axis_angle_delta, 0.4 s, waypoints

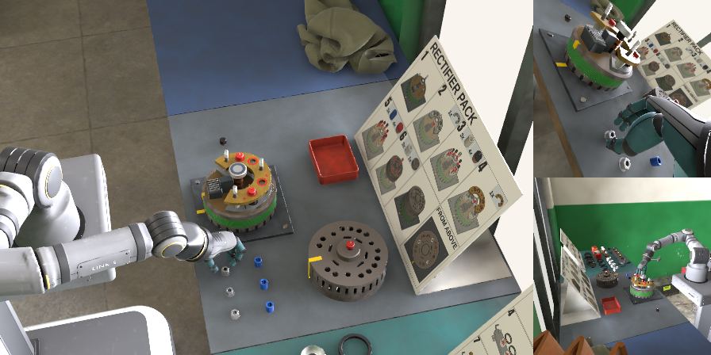R 385 -153 31, 0 0 -100, 94 34 0, 22, tips 13 22 105, 20 56 105, 5 56 105. Base. Camera 315 -1001 1279, 12 64 -76, 98 -21 -2

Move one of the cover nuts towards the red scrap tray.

position: 0.3 -0.1 -1.7; gripper: 2.1; thumb: 0.0 0.0 0.0; index: 0.0 0.0 0.0; middle: 0.0 0.0 0.0
